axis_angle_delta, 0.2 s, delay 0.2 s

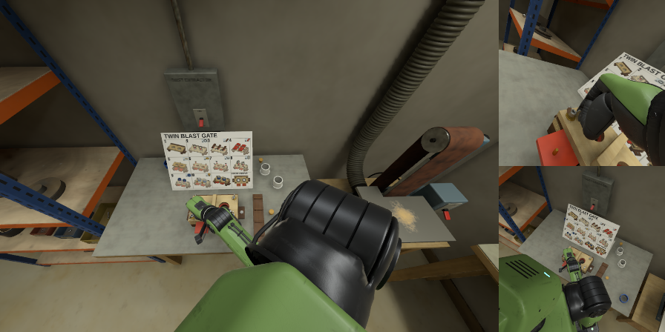R 469 -121 91, 34 8 -94, 94 -5 33, 0, tips 21 44 80, 16 54 126, 6 43 75, -10 40 66. Base. Head -49 52. Camera 101 -57 778, 41 -47 -78, -75 -66 0

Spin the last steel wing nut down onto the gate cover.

position: -1.4 -0.3 0.0; thumb: 0.1 0.1 0.1; index: 0.1 -0.7 -0.2; middle: 0.0 0.0 0.0; ring: 0.0 0.0 0.0
base: 0.0 0.0 0.0
